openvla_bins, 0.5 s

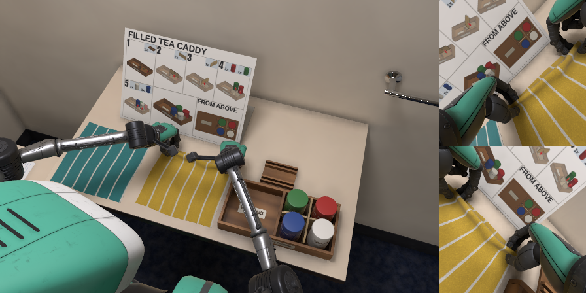R 21 60 1243, 0 57 82, 9 -82 57, 12, tips 15 32 124, 24 59 125, 7 58 125, -10 40 66, -21 39 60. L -157 11 1278, 0 57 82, -49 72 -49, 9, tips 14 -34 125, 24 -58 125, 6 -58 125, -10 -40 66, -21 -39 59. Base. Camera 1072, 0 -57 -82

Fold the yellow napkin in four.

127 128 128 128 128 128 1 128 132 128 128 122 128 128 123 128 128 128 128 128 128 128 128 128 128 128 128 128 0 128 121 128 128 135 128 128 134 128 128 128 128 128 128 128 128 128 128
